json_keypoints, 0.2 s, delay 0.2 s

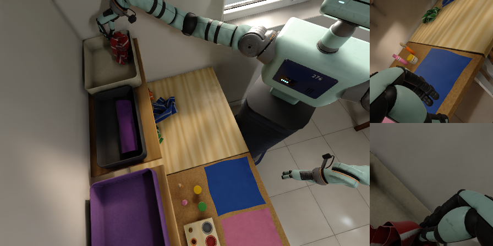R 387 -742 482, 22 -19 -96, 73 -62 29, 0, tips 12 31 106, 18 42 106, 4 41 107. L 357 198 142, 0 0 -100, -58 82 0, 24, tips 12 -21 105, 18 -58 106, 3 -58 106. Base. Camera 669 -94 955, -28 -29 -92, -59 80 -7
{"right": {"points": [360.3, -720.0, 596.9, 379.7, -736.3, 479.1, 394.2, -748.7, 484.9], "thumb": [12.3, 31.5, 106.2], "index": [18.0, 42.5, 105.6], "middle": [3.6, 40.8, 106.9]}, "left": {"points": [357.2, 198.6, 262.2, 344.4, 216.3, 142.1, 369.7, 180.4, 142.2], "thumb": [12.3, -21.1, 104.9], "index": [17.5, -57.6, 105.7], "middle": [3.1, -57.6, 105.5]}, "base": [0.0, 0.0, 0.000]}

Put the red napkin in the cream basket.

{"right": {"points": [371.8, -729.6, 586.0, 391.9, -746.3, 468.4, 406.4, -758.8, 474.4], "thumb": [13.2, 48.1, 101.1], "index": [17.0, 34.5, 102.6], "middle": [4.0, 34.3, 103.6]}, "left": {"points": [357.1, 198.8, 262.2, 344.3, 216.3, 142.1, 369.6, 180.5, 142.2], "thumb": [12.2, -20.9, 104.9], "index": [17.4, -57.4, 105.8], "middle": [3.2, -56.9, 105.5]}, "base": [0.1, 0.0, 0.000]}
